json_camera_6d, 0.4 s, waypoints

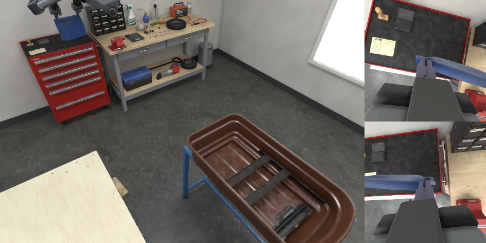R -1048 -1081 2332, -36 34 87, 75 -44 48, 4. L -1222 -1008 2264, -33 35 88, 79 -41 46, 3. Base. Camera 2049, 0 -74 -68
{"right": {"position": [-1.048, -1.081, 2.332], "rotation": [-0.550, -0.830, 0.093, 0.753, -0.445, 0.485], "gripper": 0.004}, "left": {"position": [-1.222, -1.008, 2.264], "rotation": [-0.515, -0.845, 0.145, 0.793, -0.405, 0.456], "gripper": 0.003}, "base": [0.000, 0.000, 0.000]}

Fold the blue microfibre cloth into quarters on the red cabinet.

{"right": {"position": [-1.046, -1.077, 2.330], "rotation": [-0.556, -0.826, 0.089, 0.747, -0.450, 0.489], "gripper": 0.003}, "left": {"position": [-1.220, -1.005, 2.263], "rotation": [-0.514, -0.845, 0.146, 0.793, -0.404, 0.456], "gripper": 0.000}, "base": [0.000, 0.000, 0.000]}
